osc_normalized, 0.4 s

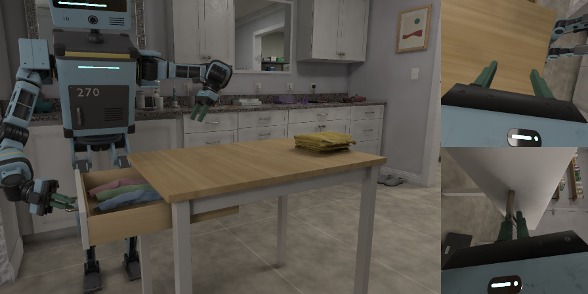R 617 -169 673, 64 74 -20, 0 26 96, 10. L 465 337 910, -1 -49 -87, -100 0 1, 70. Base. Camera 1630 -149 1017, -87 45 -18, 46 89 -1

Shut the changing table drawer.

[-0.001, 0.263, 0.000, 0.000, 0.000, 0.000, 1.00, 0.000, 0.000, 0.000, 0.000, 0.000, 0.000, -0.28, 0.000, 0.000, 0.000]
